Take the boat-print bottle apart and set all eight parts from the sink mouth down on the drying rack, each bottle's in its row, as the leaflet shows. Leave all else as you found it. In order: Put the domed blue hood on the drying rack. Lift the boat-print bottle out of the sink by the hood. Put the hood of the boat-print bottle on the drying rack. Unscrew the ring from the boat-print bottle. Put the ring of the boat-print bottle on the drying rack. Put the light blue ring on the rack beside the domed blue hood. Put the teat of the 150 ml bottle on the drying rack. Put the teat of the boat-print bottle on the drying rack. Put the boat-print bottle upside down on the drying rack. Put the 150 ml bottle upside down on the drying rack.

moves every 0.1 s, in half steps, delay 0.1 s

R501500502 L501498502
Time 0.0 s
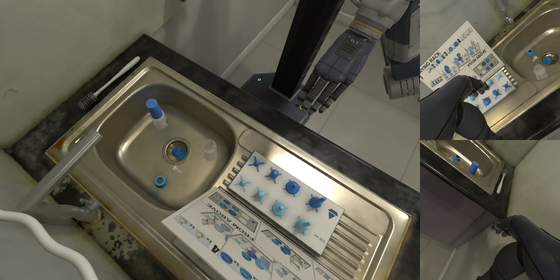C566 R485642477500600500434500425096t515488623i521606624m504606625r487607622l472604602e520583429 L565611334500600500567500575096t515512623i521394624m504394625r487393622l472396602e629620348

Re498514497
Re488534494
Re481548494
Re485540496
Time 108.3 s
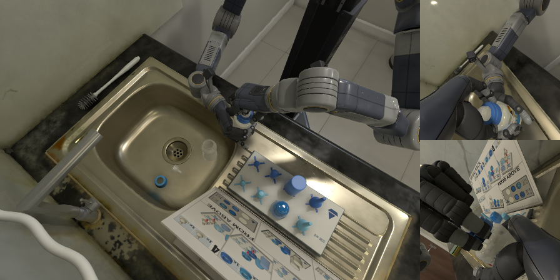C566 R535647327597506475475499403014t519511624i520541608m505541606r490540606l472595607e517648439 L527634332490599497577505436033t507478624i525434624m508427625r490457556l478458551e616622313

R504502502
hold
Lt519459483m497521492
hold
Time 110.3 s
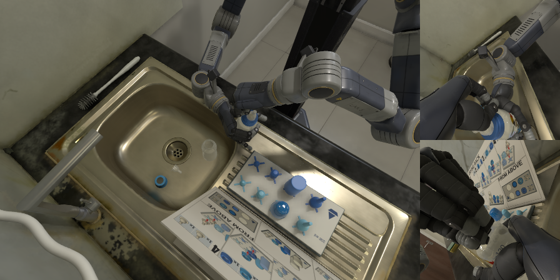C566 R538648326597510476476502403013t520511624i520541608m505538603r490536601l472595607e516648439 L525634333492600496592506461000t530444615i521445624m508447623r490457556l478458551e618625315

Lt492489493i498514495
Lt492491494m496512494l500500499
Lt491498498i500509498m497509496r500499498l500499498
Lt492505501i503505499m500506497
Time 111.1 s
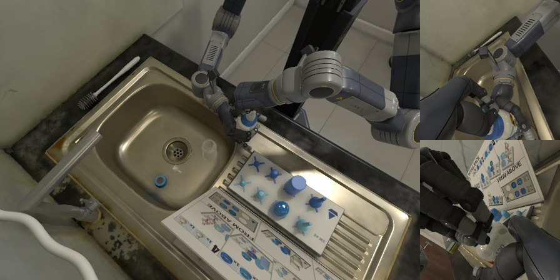C566 R537649326596510475475502403013t520511624i520541608m505537602r490535600l472595607e516648439 L526633334491600497592507461000t524453617i521442627m506444625r490456554l477457548e617625315

L504500496t494507504i500500499m500500499
L503498497t493519506i502487501m500488502r500501503l501503503
L504496499t493534506i501477500m500477501r500501506l500501504
L506494498t493537505i501476499m500474500r500501505l501501507
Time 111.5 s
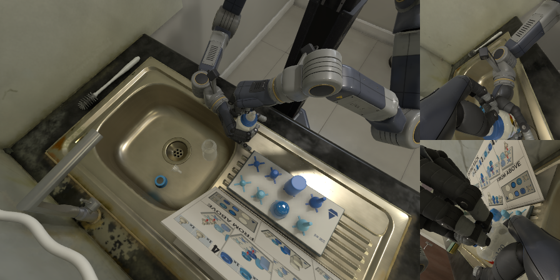C566 R537649326596510475475502403013t520511624i520541608m505537602r490535600l472595607e516648439 L526633334492600496592506462000t523455618i522439627m506441625r490458558l478460552e617625315

L507494496t492539504i500484498m500482499
L507494496t489541503r500500502
L504494499t490528499i501498499r500500502
L503494503t496505500r500500502
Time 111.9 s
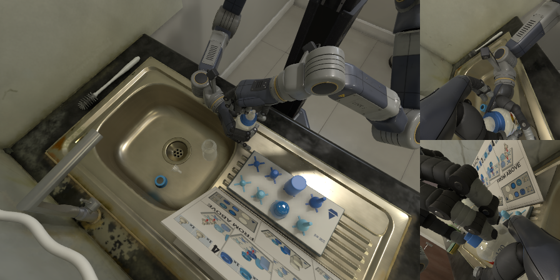C566 R537648326596510475475501403013t519511624i520541608m505537602r490535600l472595607e517648439 L526632334492600496592506462064t516494624i523415626m506415625r490459563l479461559e617624315

L504492504t501492501r500500502
L505488503t502488502
L504484502t502492501
L504484502
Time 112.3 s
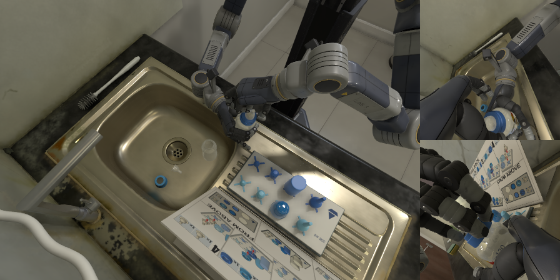C566 R537648326596509474474501403013t519511624i520541608m505537602r490535600l472595607e517648439 L527630334492600496592506462065t514494624i524415625m506415625r490459566l479461559e617623314

L504484502r500501500
L506484500
L506484500
L507484502
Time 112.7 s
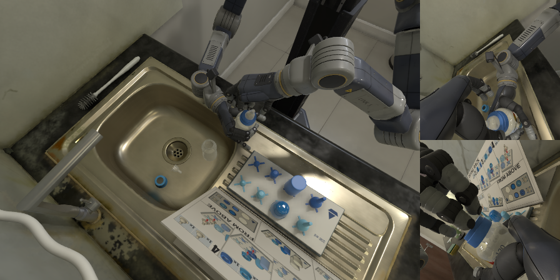C566 R537648326596509474474501403013t519511624i520541608m505537602r490535600l472595607e517648439 L528627333492600496592506462063t515492625i524415625m506415625r490460566l479461559e616621313

L505488503
hold
L501498501
hold
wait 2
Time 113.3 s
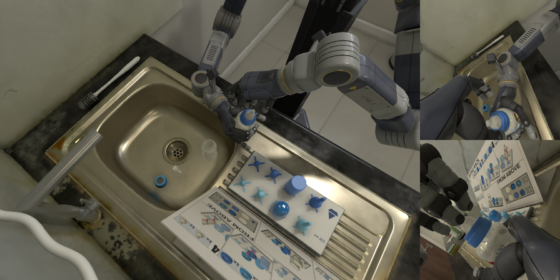C566 R537648326596509474474501403013t519511624i520541608m505537602r490535600l472595607e517648439 L528624333492600496592506462063t515492625i524415625m506415625r490460566l479461559e616620312

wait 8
L500502497503512503500t500496500i500504500m500504500
L502506493504522504500
L503506492505526506500
L503506492505528506500t501493500i499504500m500503500
